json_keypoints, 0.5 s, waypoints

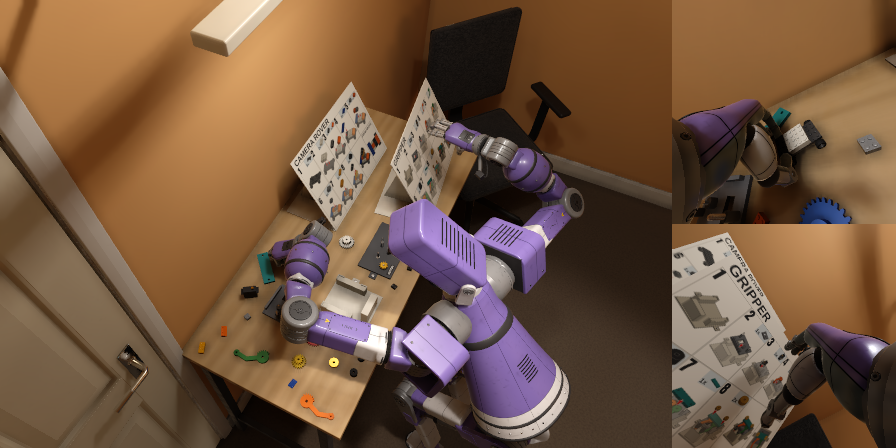R 479 -401 240, 57 -30 -77, 82 29 49, 96, tips 15 -12 123, 21 106 124, 4 106 125, -13 107 122. L 632 173 12, 1 4 -100, -82 -57 -3, 15, tips 18 -26 106, 17 -68 108, 6 -44 63, -10 -43 56. Base. Camera -132 691 1495, 41 -40 -82, -72 -70 -2
{"right": {"points": [411.3, -365.2, 331.8, 431.5, -418.0, 211.0, 526.8, -384.7, 268.1], "thumb": [15.0, -12.1, 123.0], "index": [21.1, 105.7, 124.2], "middle": [4.0, 106.4, 125.3], "ring": [-12.5, 106.8, 121.6]}, "left": {"points": [630.3, 168.4, 131.9, 617.1, 163.0, 11.4, 646.1, 183.4, 12.5], "thumb": [17.5, -25.9, 106.1], "index": [17.1, -68.2, 107.7], "middle": [6.5, -44.5, 62.6], "ring": [-10.1, -42.6, 55.8]}, "base": [0.0, 0.0, 0.000]}

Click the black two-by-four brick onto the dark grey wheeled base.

{"right": {"points": [411.4, -365.4, 332.0, 431.6, -418.1, 211.2, 526.9, -384.8, 268.3], "thumb": [14.9, -12.0, 123.1], "index": [21.1, 105.6, 124.3], "middle": [3.9, 106.3, 125.3], "ring": [-12.6, 106.7, 121.6]}, "left": {"points": [630.8, 168.6, 131.5, 613.6, 160.5, 10.9, 650.1, 186.2, 12.2], "thumb": [16.5, -19.3, 106.0], "index": [16.0, -74.4, 107.7], "middle": [6.5, -43.5, 67.1], "ring": [-10.1, -41.7, 59.3]}, "base": [-0.1, 0.0, 0.000]}
